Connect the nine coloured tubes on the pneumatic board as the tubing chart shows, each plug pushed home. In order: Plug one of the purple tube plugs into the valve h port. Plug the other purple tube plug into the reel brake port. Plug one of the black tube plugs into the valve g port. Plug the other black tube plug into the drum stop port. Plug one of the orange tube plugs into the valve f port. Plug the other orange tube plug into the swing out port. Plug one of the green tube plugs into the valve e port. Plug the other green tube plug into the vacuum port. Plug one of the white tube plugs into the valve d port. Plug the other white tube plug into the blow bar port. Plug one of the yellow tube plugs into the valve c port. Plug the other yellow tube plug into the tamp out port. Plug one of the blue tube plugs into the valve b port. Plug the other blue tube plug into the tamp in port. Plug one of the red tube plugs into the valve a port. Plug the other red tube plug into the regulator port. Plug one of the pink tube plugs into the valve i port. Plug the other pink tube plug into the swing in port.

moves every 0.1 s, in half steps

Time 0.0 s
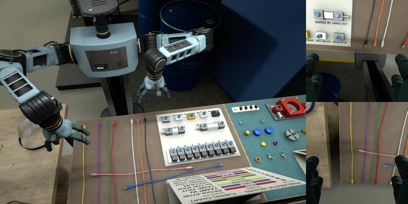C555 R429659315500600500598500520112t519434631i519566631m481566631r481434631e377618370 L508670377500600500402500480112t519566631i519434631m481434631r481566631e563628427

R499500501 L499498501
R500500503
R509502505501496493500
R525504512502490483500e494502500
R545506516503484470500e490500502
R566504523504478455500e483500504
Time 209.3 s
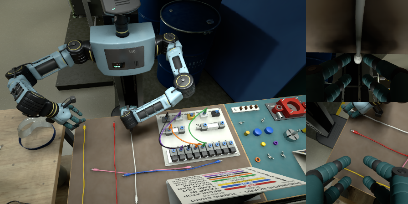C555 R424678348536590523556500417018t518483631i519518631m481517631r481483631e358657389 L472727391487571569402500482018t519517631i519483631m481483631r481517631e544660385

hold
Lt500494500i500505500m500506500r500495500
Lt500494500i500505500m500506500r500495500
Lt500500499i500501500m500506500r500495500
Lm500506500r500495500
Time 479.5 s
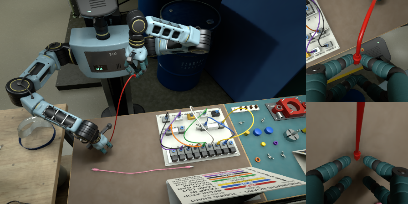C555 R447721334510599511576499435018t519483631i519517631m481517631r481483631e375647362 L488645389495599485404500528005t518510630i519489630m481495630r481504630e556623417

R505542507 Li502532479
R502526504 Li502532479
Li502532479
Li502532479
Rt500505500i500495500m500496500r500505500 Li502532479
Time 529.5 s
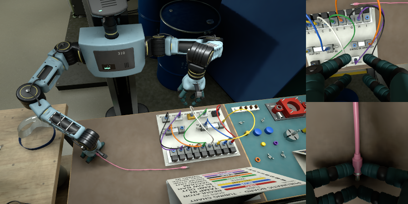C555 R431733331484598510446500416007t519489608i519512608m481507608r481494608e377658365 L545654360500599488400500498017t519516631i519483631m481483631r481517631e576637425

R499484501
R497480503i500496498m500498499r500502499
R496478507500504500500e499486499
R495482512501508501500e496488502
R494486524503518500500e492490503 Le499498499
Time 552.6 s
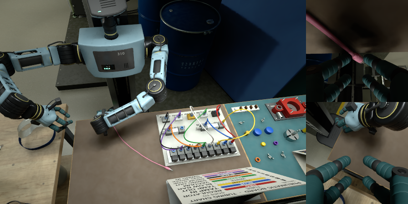C555 R411678345535591524556500417018t519483631i519517631m481517631r481483631e344639391 L443726385493571570400500491018t519517631i519483631m481483631r481517631e511665381

hold
hold
L503500503t500495500i500505500m500505500r500495500
hold
Lt500494500i500505500r500495500
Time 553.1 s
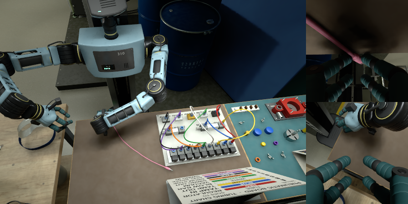C555 R411678345535591524556500417018t519483631i519517631m481517631r481483631e344639391 L443726385493571570400500491012t519513632i519485631m481487631r481513631e511666381

Lt500494500i500505500m500505500r500495500
Lt500499499i500500499m500505500r500495500
Li500500499m500505500r500495500
Lm500505500r500495500
Lm500505500r500496500
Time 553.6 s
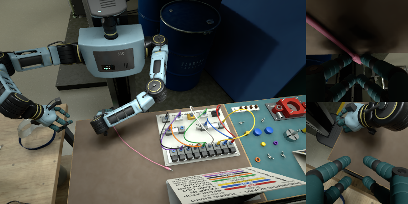C555 R411678345535591524556500417018t519483631i519517631m481517631r481483631e344639391 L443726385493571570400500491011t519513631i519485631m481493631r481507631e511666381

Lt500491496i500513495m500512494r500488494
Lt500482492i500526487m500524485r500476485
Lt500480489i500531482m500528480r500471479
Lt500486494i500522489m500520488r500479487
Lt500491496i500516493m500514492r500486492
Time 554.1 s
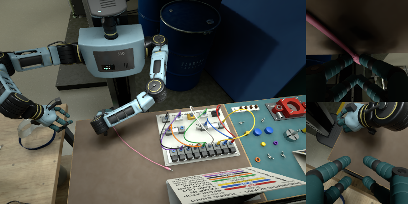C555 R411678345535591524556500417018t519483631i519517631m481517631r481483631e344639391 L443726385493571570400500491006t519510630i519487630m481495630r481505630e511666381

hold
Lm500514492
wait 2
Lt500495498i500508497m500507496r500492496
Lt500499500i500499500m500501500r500501500
Lt500502500i500498500m500498500r500502500
Lt500503500i500497500m500497500r500503500
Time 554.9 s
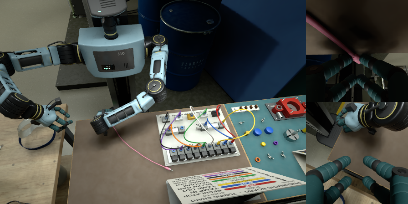C555 R411678345535591524556500417018t519483631i519517631m481517631r481483631e344639391 L443726385493571570400500491010t519511630i519485631m481493630r481507631e511666381

hold
hold
hold
L501500501t500499500
L501502501i500498500
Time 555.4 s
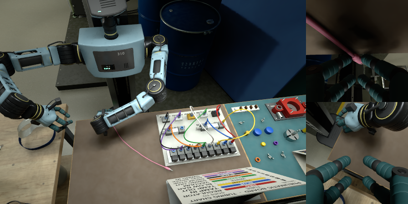C555 R411678345535591524556500417018t519483631i519517631m481517631r481483631e344639391 L443726385493571570400500491013t519514630i519485630m481491630r481509631e511666381

hold
hold
hold
Lt500497501i500502501m500503501r500496501
L503500503500500500500
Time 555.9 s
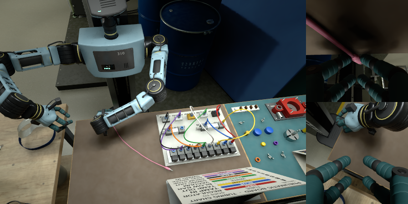C555 R411678346535591524556500417018t519483631i519517631m481517631r481483631e344639391 L443726385493571570400500491011t519512631i519484630m481492631r481508631e511666381

Lt500496501i500503501m500504501
Lt500499499i500501500m500501499r500498499
Lt500490495i500514494m500514492r500485492
Lt500481490i500527486m500527483r500473482
Lt500477486i500535478m500533475r500466474
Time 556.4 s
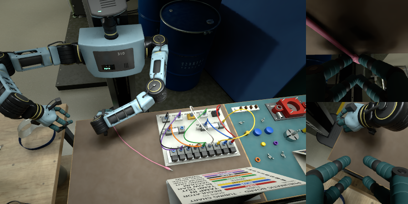C555 R411678346535591524556500417018t519483631i519517631m481517631r481483631e344639391 L443726385493571570400500491006t518509630i519487630m481495630r481505630e511666381

L501500501r500467475
Lt500482490i500529483m500529481r500471480
Lt500486493i500524487m500523486r500476485
Lt500490495i500518491m500518490r500481489
Lt500494498i500512495m500512494r500487494
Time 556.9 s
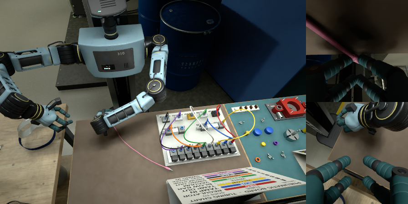C555 R411678346535591524556500417018t519483631i519517631m481517631r481483631e344639391 L443726385493571570400500491006t518508629i519487630m481494630r481505630e511666381

Lt500497500i500506498m500506498r500493497
hold
Lm500507497
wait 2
Lt500497499m500505498r500495498
Lt500501500i500499500m500504500r500495500
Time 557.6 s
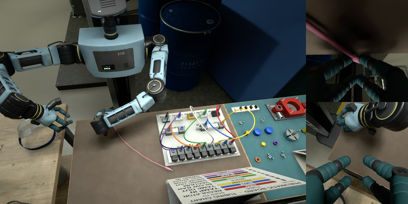C555 R411678346535591524556500417018t519483631i519517631m481517631r481483631e344639391 L443726385493571570400500491007t518510631i519486631m481493631r481506631e511666381

hold
Lm500505500
Lm500504499r500496498
Lt500494498i500507498m500511495r500489494
hold
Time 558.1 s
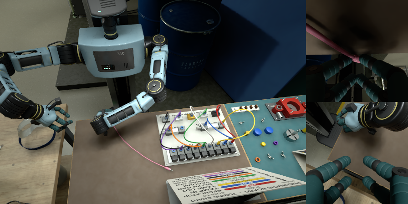C555 R411678346535591524556500417018t519483631i519517631m481517631r481483631e344639391 L443726385493571570400500491008t518510631i519486630m481493632r481505632e511666381

Li500508497
Lr500489495
hold
Li500507498
hold
Lt500497499m500508496r500491496
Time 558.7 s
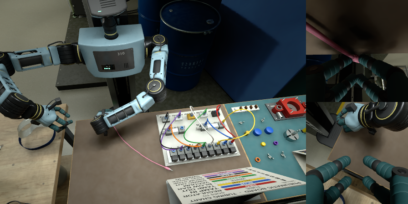C555 R411678345535591524556500417018t519483631i519517631m481517631r481483631e344639391 L443726385493571570400500491007t518509631i519486631m481494632r481505632e511666381

Lt500501499i500503499m500501497r500499497
Lt500506500i500499500m500492499r500508499
Lt500507500i500497500m500490499r500511499
Lt500506501i500496501r500510500
Lt500503501m500495500
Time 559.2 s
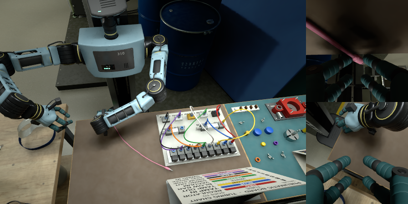C555 R411678346535591524556500417018t519483631i519517631m481517631r481483631e344639391 L443726385493571570400500491015t518517631i519485630m481484631r481515631e511666381

Li500496501
Li500495501
L503498500
L503492494i500495502
L502490491i500495502
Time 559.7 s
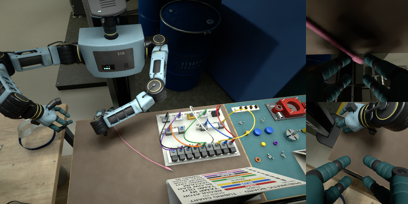C555 R411678346535591524556500417018t519483631i519517631m481517631r481483631e344639391 L443726384493571571400500491019t518518631i519483631m481483631r481517631e511666381

L502490491
Li500498500
Li500502499
hold
hold
L503488503
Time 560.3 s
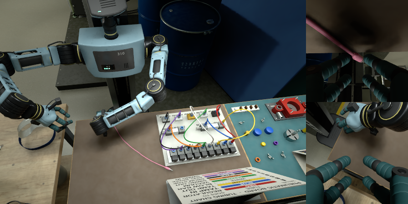C555 R411678345535591524556500417018t519483631i519517631m481517631r481483631e344639391 L443725383493571570400500491019t518518631i519482631m481483631r481517631e511665381

L503478500499500499500i500501500
L502464491493500499500
L503456479483500498500
L505460462472500498500
L506470449464500497500
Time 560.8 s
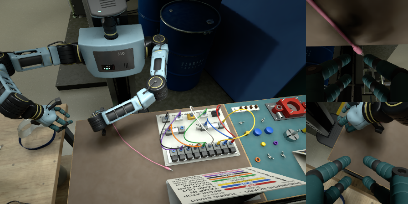C555 R411678345535591524556500417018t519483631i519517631m481517631r481483631e344639391 L443718379494577563400500491019t518518631i519483631m481483631r481517631e512660381

L506482449464500497500
L505490459470500497500
L503496476
L502498489490500499500
hold
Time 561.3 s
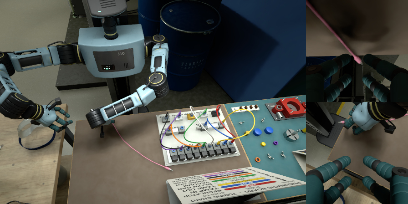C555 R411678345535591524556500417018t519483631i519517631m481517631r481483631e344639391 L444717371496586550400500491019t518518631i519483631m481483631r481517631e512654381

hold
hold
L503500506500494500500
L507500510500488500500
L512500516500478500500
L516498521500470500500
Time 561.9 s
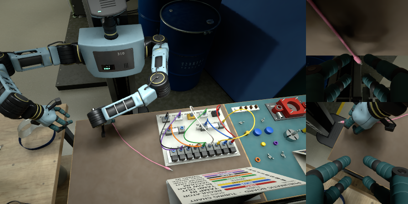C555 R411678345535591524556500417018t519483631i519517631m481517631r481483631e344639391 L444717372493587550401500485019t518518631i519483631m481483631r481517631e515654381

L518498525500462500500e552486502
L518498525500460500500
L515498522500466500500
L512498516500474500500
hold
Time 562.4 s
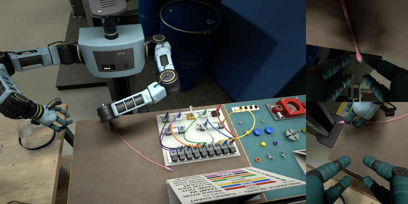C555 R411678345535591524556500417018t519483631i519517631m481517631r481483631e344639392 L447717376482587546407500464019t518518631i519483631m481483631r481517631e525651382

hold
hold
hold
L498516511t500494500i500505500m500505500r500495500
L492534520
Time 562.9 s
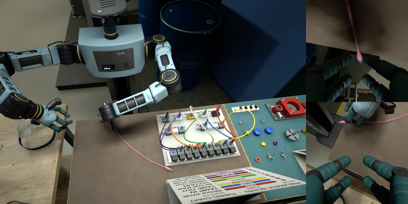C555 R411678345535591524556500417018t519483631i519517631m481517631r481483631e344639392 L447718377480587546409501460013t518515632i519485631m481485631r481515631e526651382

L490546526t500494500i500505500m500505500
L488546527t500497499i500504499m500503499r500497499
L490536526t500492497i500512496m500511496r500489496
L491524524t500499500i500501500m500501500r500498500
L491510522i500499501m500499501
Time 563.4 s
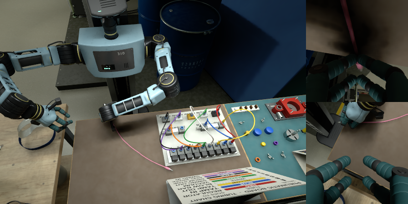C555 R411678345535591524556500417018t519483631i519517631m481517631r481483631e344639392 L445726382480587546408501460000t518508630i519492630m481492630r481508630e524655381

L492504517500502503500t500503501
L495500514501512501500
L499500513501524501500
L502498513500534500500
L500498511500536500500
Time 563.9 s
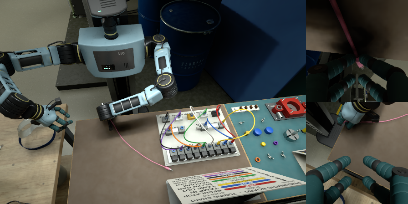C555 R411678345535591524556500417018t519483631i519517631m481517631r481483631e344639391 L444726384486586548404500472004t518510631i519490631m481490631r481510631e522656381

L502498507506528503500
L503498503514516505500t500506500i500493500m500494500r500507500
L504498498524506506500t500507500m500493500
L503498497530502506500i500494500
L503498497533500506500
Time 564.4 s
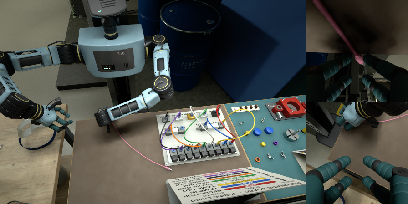C555 R411678345535591524556500417018t519483631i519517631m481517631r481483631e344639391 L444725384488579560402500481017t518517631i519484631m481484631r481516631e518660381

L503498497530500506500
L501498499523500505500
L503498500
hold
hold
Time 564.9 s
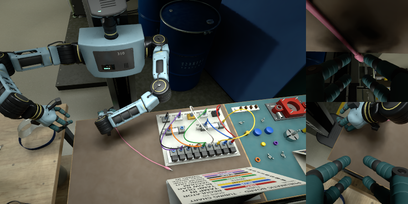C555 R411678345535591524556500417018t519483631i519517631m481517631r481483631e344639392 L444725384487570570402500481018t518517631i519483631m481483631r481517631e516665381

hold
L498502509
L493504513
L494508516
L495510514
hold
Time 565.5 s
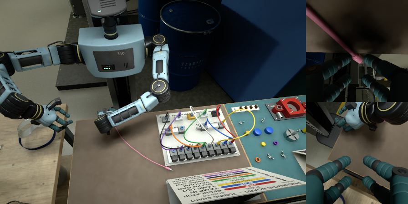C555 R411678345535591524556500417018t519483631i519517631m481517631r481483631e344639392 L443726386487570570402500481018t518517631i519483631m481483631r481517631e516666381

hold
hold
Lt500495500i500505500m500504500r500496500
hold
Lt500495500i500505500m500504500r500496500
Lt500495500i500501500m500504500r500496500
